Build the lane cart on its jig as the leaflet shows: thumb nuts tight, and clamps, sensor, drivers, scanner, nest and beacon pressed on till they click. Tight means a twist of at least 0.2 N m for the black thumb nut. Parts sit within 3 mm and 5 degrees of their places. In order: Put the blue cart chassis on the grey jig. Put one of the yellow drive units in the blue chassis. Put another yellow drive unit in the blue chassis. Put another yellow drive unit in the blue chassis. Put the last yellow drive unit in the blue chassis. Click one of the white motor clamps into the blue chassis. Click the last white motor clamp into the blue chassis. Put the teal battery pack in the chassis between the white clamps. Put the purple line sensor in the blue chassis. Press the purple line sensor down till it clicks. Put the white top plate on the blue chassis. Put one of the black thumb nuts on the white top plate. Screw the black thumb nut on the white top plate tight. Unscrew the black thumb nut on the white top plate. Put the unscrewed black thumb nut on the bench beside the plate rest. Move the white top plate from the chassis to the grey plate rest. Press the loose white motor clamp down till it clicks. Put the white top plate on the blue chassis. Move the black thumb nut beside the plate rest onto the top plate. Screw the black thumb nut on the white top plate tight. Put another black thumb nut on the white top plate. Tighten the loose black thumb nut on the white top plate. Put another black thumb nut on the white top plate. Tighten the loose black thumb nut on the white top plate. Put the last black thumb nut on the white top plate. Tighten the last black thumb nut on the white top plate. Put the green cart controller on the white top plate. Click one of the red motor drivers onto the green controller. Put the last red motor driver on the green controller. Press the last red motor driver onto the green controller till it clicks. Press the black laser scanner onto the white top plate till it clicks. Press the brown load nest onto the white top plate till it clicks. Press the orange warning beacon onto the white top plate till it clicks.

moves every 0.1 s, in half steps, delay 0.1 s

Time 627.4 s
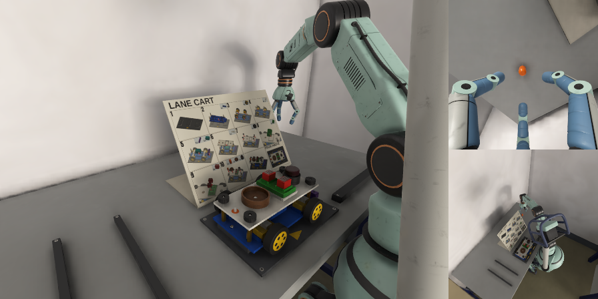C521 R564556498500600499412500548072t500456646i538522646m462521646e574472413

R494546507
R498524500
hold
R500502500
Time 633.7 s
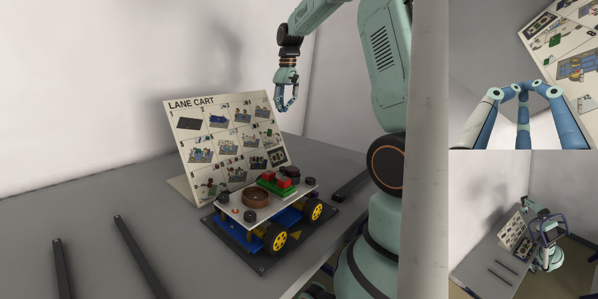C521 R556535463500600501410499543001t500495647i509505647m492505649e573452383

R448512379498496500500t500505497i494497496m508495495
R446514378t500504498i495497497m508495496
R448514379498498502500t500504498m508495496
R448516379496496501500t500504498i495497497
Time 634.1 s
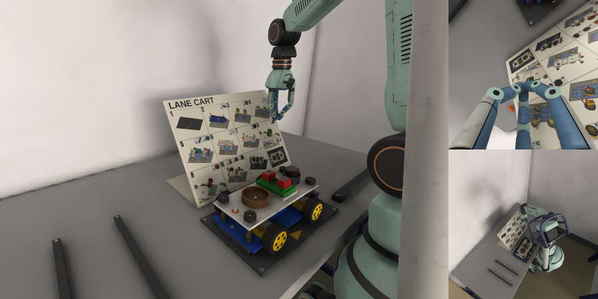C521 R544537437501600502409500541000t500495647i508505647m493505648e577446363

R448516379
R446514378498498502500m507496496
R446514376498496502500
R448514379t500503497
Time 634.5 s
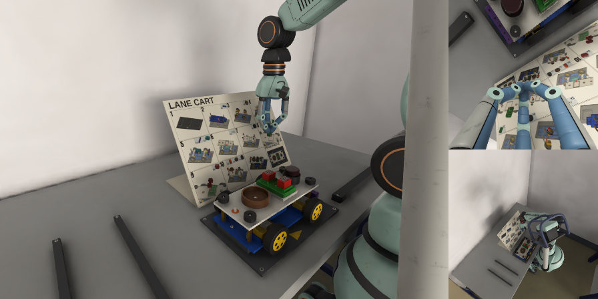C521 R533540411500600501408500539000t500495647i508505647m493505649e585443352

R446516378498498502500
R446516376498496502500
R446516376
R448516379498496502500m506497496
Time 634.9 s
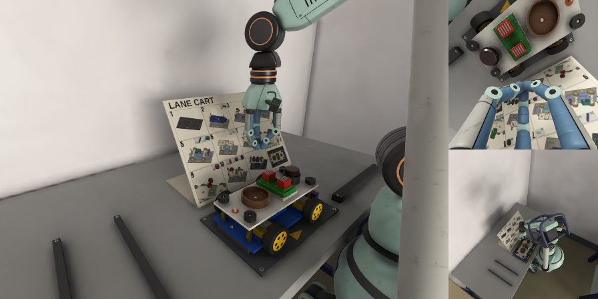C521 R522543384500600502407500537000t500494646i507504647m494504648e594444353

R446516378
R446516376496496501500
R453524392
R466538419i496498498
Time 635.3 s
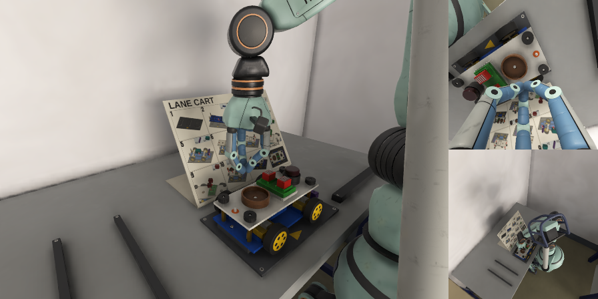C521 R511546358501600501406500535000t500494646i507504647m493504648e589444360

R480542451498498502500
R490534478t500503499m506497497
R497522493
R500510498
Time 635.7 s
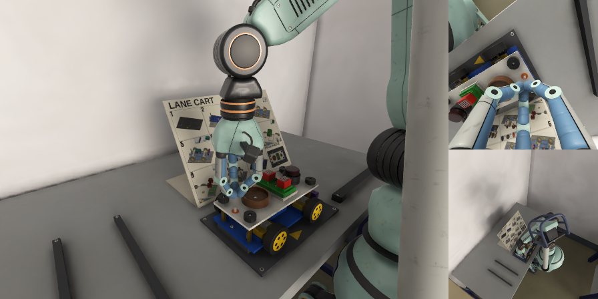C521 R507554349500600501406500534000t500494646i507504647m493504648e579445361

Rt500503498m506498497
hold
hold
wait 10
R500470500t500502499
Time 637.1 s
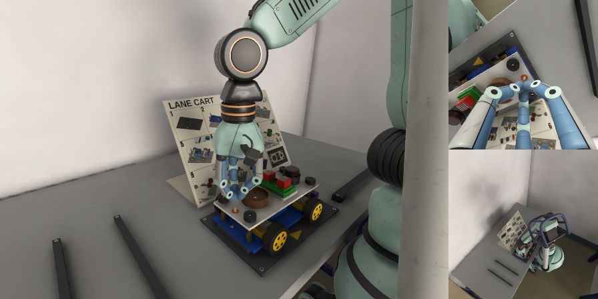C521 R507555349500600500406500534000t500494646i507504647m493505648e578445361

R500438500
R500420500t500502498
R500422500m505498497
R498442500
